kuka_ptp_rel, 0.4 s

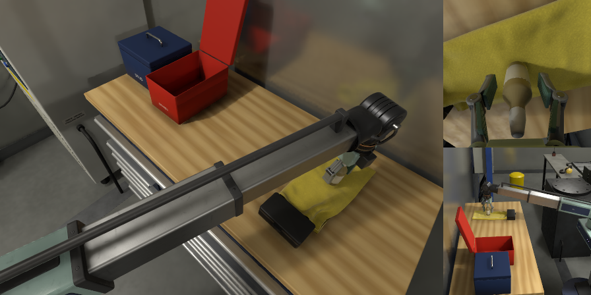R joints 20 97 225 232 0 -97 -90, 907 -311 50, 0 0 -100, 94 -35 0, 62. Torso joints 678. Base. Camera 393 -322 624, 48 42 -77, 69 -73 3

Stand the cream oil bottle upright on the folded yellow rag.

PTP_REL {A1 0.01, A2 3.14, A3 3.7, A4 3.6, A5 -0.01, A6 -3.12, A7 -0.02}
